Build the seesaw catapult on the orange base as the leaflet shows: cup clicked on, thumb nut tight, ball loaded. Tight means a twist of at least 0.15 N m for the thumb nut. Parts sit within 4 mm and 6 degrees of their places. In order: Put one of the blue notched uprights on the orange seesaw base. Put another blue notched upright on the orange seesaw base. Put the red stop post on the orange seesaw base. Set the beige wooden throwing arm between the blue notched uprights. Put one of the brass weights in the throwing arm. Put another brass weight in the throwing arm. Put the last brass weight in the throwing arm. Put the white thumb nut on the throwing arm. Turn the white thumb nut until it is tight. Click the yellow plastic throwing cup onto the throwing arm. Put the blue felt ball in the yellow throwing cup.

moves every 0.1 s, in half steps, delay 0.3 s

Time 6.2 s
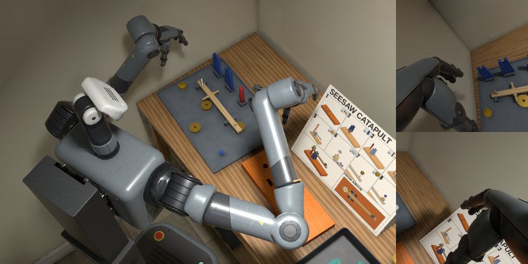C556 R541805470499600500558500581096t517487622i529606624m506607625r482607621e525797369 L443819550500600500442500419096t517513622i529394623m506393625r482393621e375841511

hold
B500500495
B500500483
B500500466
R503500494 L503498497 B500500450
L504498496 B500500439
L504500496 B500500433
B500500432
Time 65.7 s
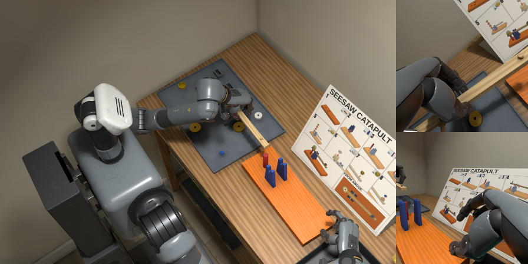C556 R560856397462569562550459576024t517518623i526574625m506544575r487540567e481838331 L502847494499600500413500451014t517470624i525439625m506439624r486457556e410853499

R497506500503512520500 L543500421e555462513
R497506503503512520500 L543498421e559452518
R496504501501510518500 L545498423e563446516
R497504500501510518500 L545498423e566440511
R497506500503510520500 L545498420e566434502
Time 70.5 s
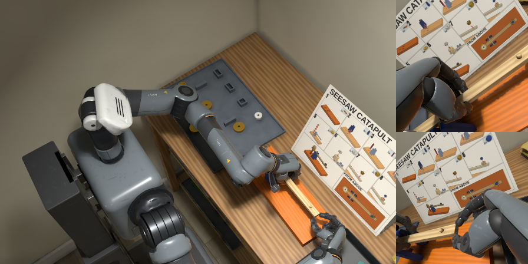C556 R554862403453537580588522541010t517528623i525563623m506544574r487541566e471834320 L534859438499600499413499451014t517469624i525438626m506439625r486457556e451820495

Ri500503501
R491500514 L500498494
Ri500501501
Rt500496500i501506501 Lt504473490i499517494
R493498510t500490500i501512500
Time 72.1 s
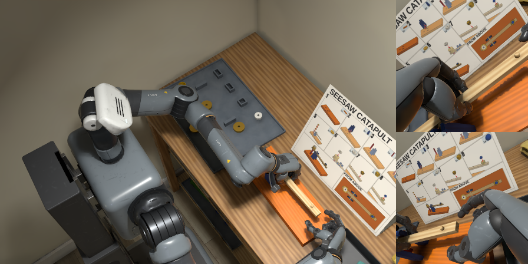C556 R554862402453537580588522542036t517510623i527582625m506544575r487540566e471834321 L534859438500600499413499451014t518469624i525438626m506439625r486457556e452820494

R503504514
R501502513
R500502508 Lt503474490
R499500504
hold
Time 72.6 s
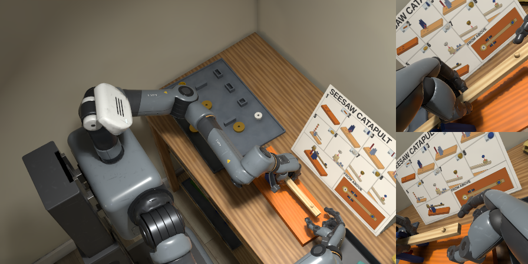C556 R555863405453536580588522542036t517510623i527582625m506544575r487540566e472834321 L534859438500600499413499451014t518469624i525438626m506439625r486457556e452820494

R500500500
hold
Rt500501500i500497500
Rt500503500i500495500
Ri500495500
Rt500504500i500495500
Rt500504500i500495500
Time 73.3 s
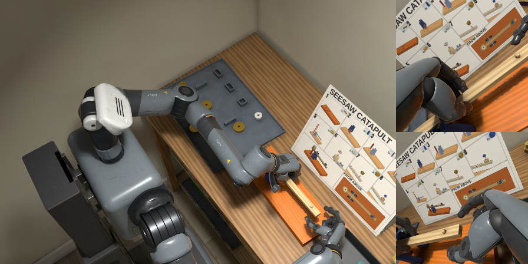C556 R555863406453537580588522542036t517511623i527582625m506544575r487540566e473835322 L534859438500600499413499451014t517469624i525438626m506439625r486457556e452820494

Rt500504500i500495500
Rt500504500i500495500
Rt500504500i500495500
Rt500504500i500495500
Rt500504500i500495500
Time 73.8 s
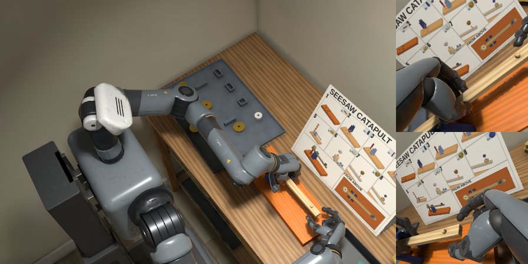C556 R555863406453537580588522542026t517516623i526574625m506544575r487540566e473835322 L534859438500600499413499451014t517469624i525438626m506439625r486457556e452820494

Rt500504500i500495500
Rt500504500i500495500
Rt500504500i500495500
Rt500504500i500495500
Rt500504500i500495500
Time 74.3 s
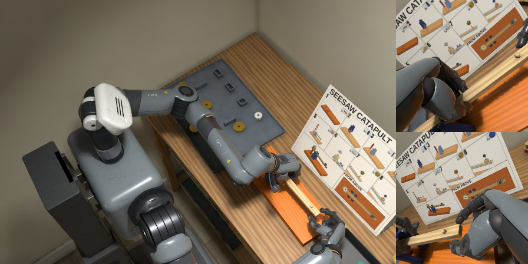C556 R555863406453537580588522542017t517522623i525566625m506544575r487540566e473835322 L534859438500600499413499451014t517469624i525438626m506439625r486457556e452820494

Rt500504500i500495500
Rt499500500i500499500
Rt500505499i499494498m500500499r500500499
Rt501512497i499488495m500500497r500500497
Rt502516496i499485494
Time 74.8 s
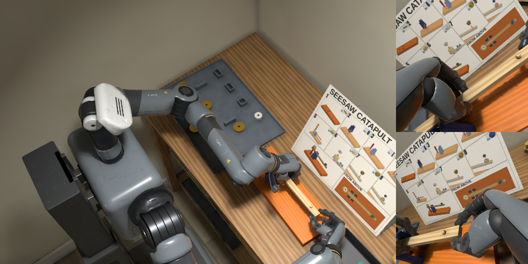C556 R555863406453537580588522542009t517527624i525559626m506544575r487540566e473835322 L534859438500600499413499451014t517469624i525438626m506439625r486457556e452820494

Rm500500497r500500497
Rt502516496i499485494m500500497r500500497
Rm500500497r500500497
Rm500500497r500500497
hold
Rm500500497r500501497 L499500501t503480493i499513495m500508496
Lt501493498i500505499m500503499
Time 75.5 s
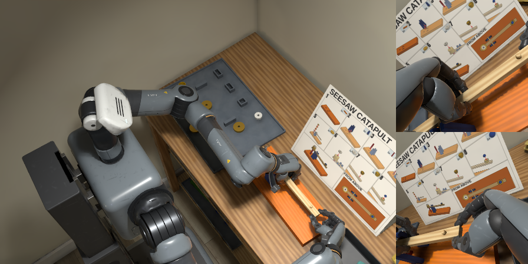C556 R555863406453537580588522542007t516528623i524558625m506544569r487540560e473835322 L534859438500600499413499451014t517469624i525438626m506439625r486457556e452820494

Rt503516496m500500497 Lt500501500i500499500m500499500
Rm500500497r500501499 Lt500501500i500498500
Lt500501500i500498500m500498500
Lt500501500i500498500m500498500
Lt500505500i501494500m500494500r500501502
Lt500510500i501490499m500490500r500501505
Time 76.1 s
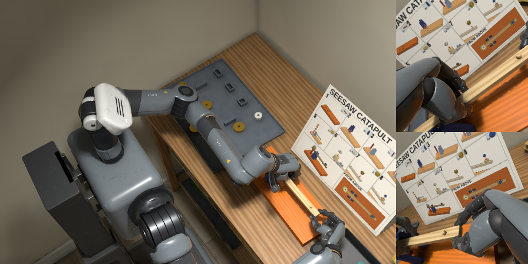C556 R554863406453537580588522542006t516528623i524558625m506544564r487541557e472835322 L534859438500600499413499451018t517471624i525436626m506437625r486457556e451820494

Lt500514500i501487499m500486500r500501505
Li501489500m500489500r500501505
Li501494500r500501505
Lr500501504
Lr500501503
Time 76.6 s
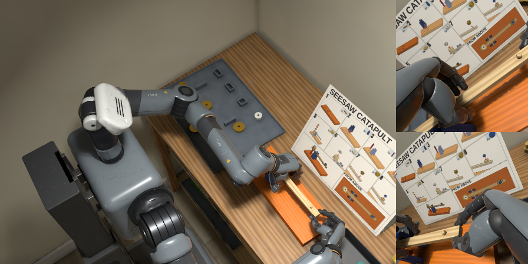C556 R555863406453537580588522542006t516528623i524558625m506544563r487542557e472835322 L534859438500600499413499451038t517481624i526426625m506426625r487458560e451820494

hold
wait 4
Rt505516496m500501500r500501499
hold
hold
L500494500t500501500i500499500m500498500
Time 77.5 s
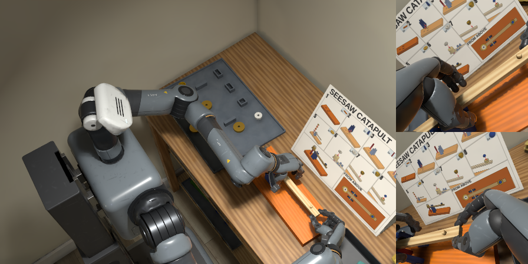C556 R555863406453537580588522542006t516528623i524558625m506544563r487542557e473835322 L534859438500600499413499451051t517487624i527420625m506420625r487460566e451820494

R499498501 L499486499t500505500i500495500m500495500
R497498500 L499476499
L499468501t500503500
R497498500 L499462501
R497496500 L497460503e507480507
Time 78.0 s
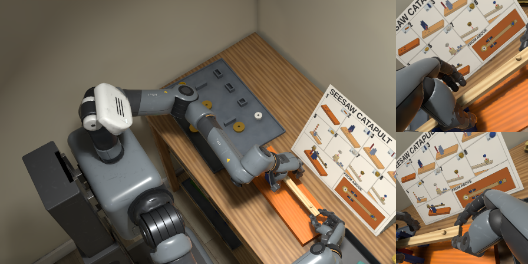C556 R554863406453537580588522542007t517528624i524558625m506545563r486543556e472835322 L534857438500600499413499451056t517490624i527417625m506417625r487460566e452820494

L494456508e508468517
R497498500 L493452515e507458527
R496498499 L488452520e503468525
L488454520e498480518
R497498500 L491466514
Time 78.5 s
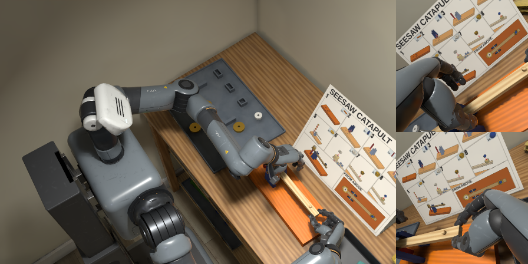C556 R554862406453537580588522542007t517528624i524558625m506545563r486543556e472834321 L533846439500600499413499451060t517491624i527415625m506415625r487460566e453815496

L494478508
R500500500 L497490506
hold
hold
hold
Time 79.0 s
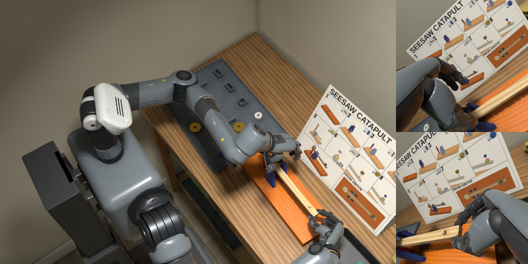C556 R553862406453537580588522542007t517528624i524558625m506545563r486543556e471834321 L531837443500600499413499451060t517491624i527415625m506415625r487460566e453810501

L494500511500502500500
L488500525500504500500
L478500546500508500500
R499498501 L468500565500510500500
L464500575500512500500
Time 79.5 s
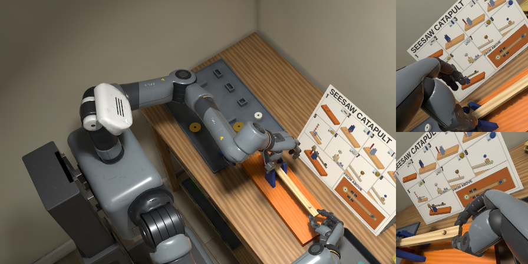C556 R553862405453536580588522542007t517528624i524558625m506545563r486543556e471834321 L530837445500600499412499452060t517491624i527415625m506415625r487460566e453810502

L464500577500512500500e440500570
L464500577500512500500
L464500577501514501500
L464502575501514501500
L467502569501510501500
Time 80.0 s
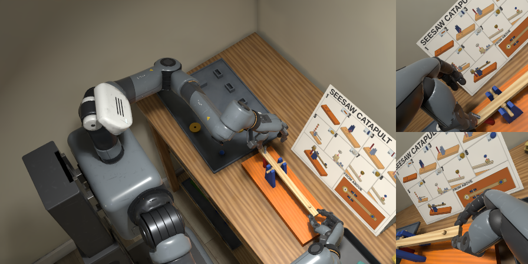C556 R553862406453537580588522542007t517528624i524558625m506545563r486543556e471834321 L521837463500600499408500461060t517491624i527415625m506415625r487460566e440812518

L475502549501508501500
L485502531500506500500
L494500514
L499500504
hold
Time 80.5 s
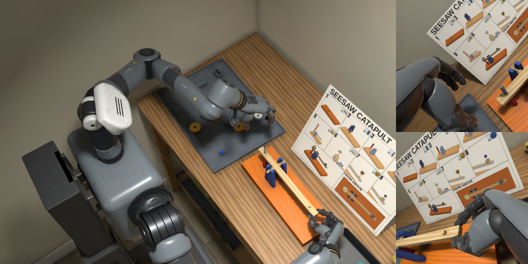C556 R553862406453537580588522542007t517528624i524558625m506545563r486543556e471834321 L513837481500600500404500471060t517491624i527415625m506415625r487460566e422812531

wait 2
L499504501500502500500
L499512504497506500500e490520496
L498522510497510500500e479546490
L497532517497512500500e472558486
L495540524496512499500e462566481
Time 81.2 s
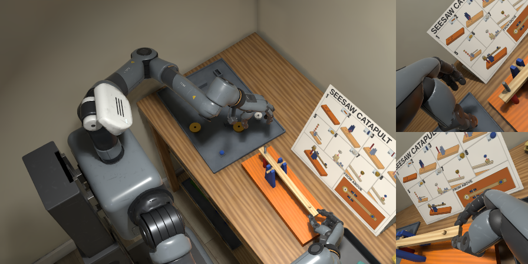C556 R553862406453537580588522542007t517528624i524558625m506545563r486543556e471834321 L512838482500600500404500473060t517491624i527415625m506415625r487460566e420812532

L491548534496512499500e452572474
L485554545497512497500e442576467
L478560555500510497500e435574462
L470566560501506499500e434566458
L465568562503502500500e433558457
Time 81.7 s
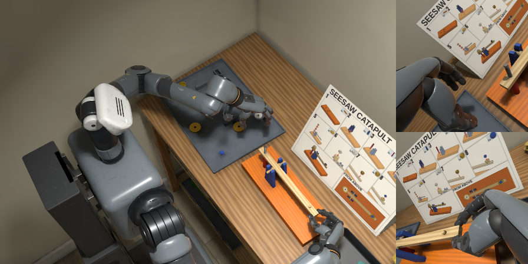C556 R553862406453537580588522542007t517528624i524558625m506545563r486543556e471834321 L511849489500600496401500484060t517491624i527415625m506415625r487460566e411828527

L461564560506502500500e440548458
L461556552507500501500e447536463
L466544539e459524470
L476530527503500503500e473516481
L489516514e489508491
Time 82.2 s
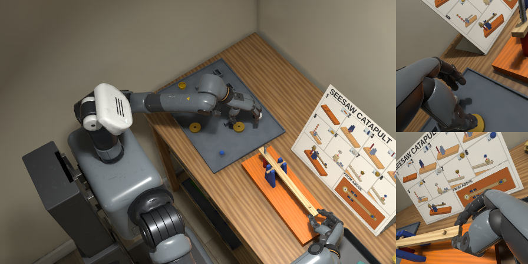C556 R553862406453537580588522542007t517528624i524558625m506545563r486543556e471834321 L501866505501600498401501489060t517491624i527415625m506415625r487460566e393845516

hold
hold
hold
hold
L500506500
L500514500
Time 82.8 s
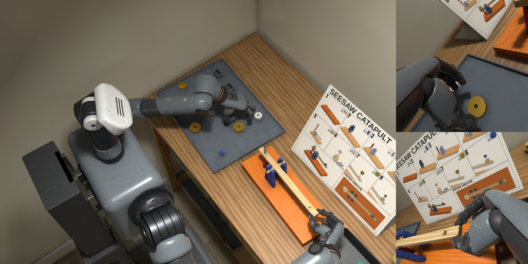C556 R553862406453537580588522542007t517528624i524558625m506545563r486543556e471834321 L497872510500600500401500489060t517491624i527415625m506415625r487460566e387849511

L499524499
L499534499
L499540499
L499540501
L499528501
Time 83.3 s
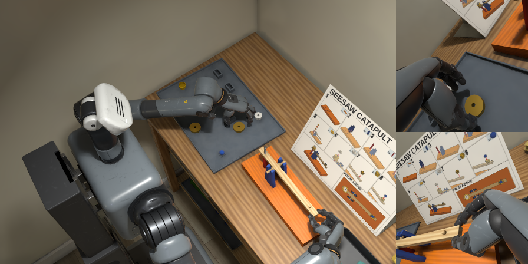C556 R553862406453537580588522542007t517528624i524558625m506545563r486543556e471834321 L497876510499600500401499489060t517491624i527415625m506415625r487460566e386849511

L500516500
L500510500
L500506500
hold
hold
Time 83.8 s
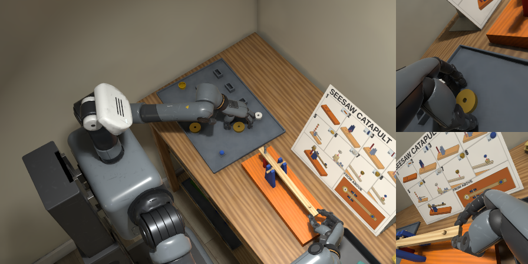C556 R553862406453537580588522542007t517528624i524558625m506545563r486543556e471834321 L497884510500600500401500489060t517491624i527415625m506415625r487460566e385851509

Lt500495500i500504500m500505500
hold
Lt500495500i500504500m500505500
Lt500496500i500505500m500506500
Lt500496500i500505500
Lt500496500i500505500m500506500
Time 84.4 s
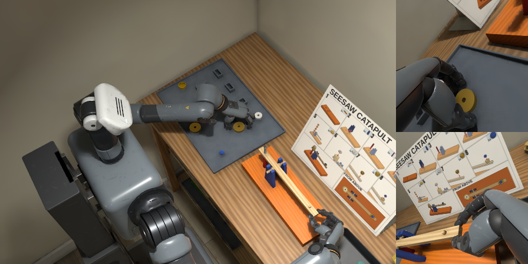C556 R553862406453537580588522542007t517528624i524558625m506545563r486543556e471834321 L497884510500600500401500489052t517487624i527418625m506419625r487460566e384851508

Lt500496500i499506500m500506500
Lt500496500i499506500m500506500
Lt500500499i499506500m500501500
Lt500499499i500502499m500502499
Lt501492499i500503499m500504499
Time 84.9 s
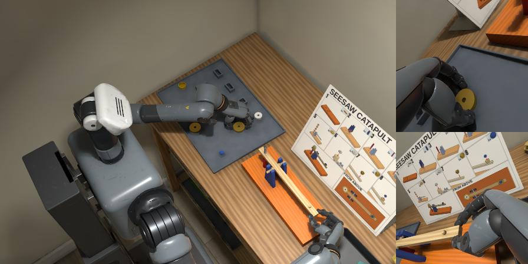C556 R553862406453537580588522542007t517528624i524558625m506545563r486543556e471834321 L497884510500600500401500489039t517482624i526426625m506427625r487460566e384851508

Lt501486498i500505499m500506498r500500497
hold
Lm500506498r500500497
Li500506499r500500497
Lr500500497
Lr500500497
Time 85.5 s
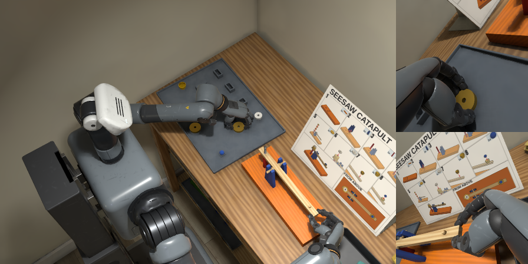C556 R553862406453537580588522542007t517528624i524558625m506545563r486543556e471834321 L497884510500600500401500489037t517481623i526429625m506428625r487460564e384851508

hold
Lr500499497
hold
L500496500
L500490500r500499499
L500482500
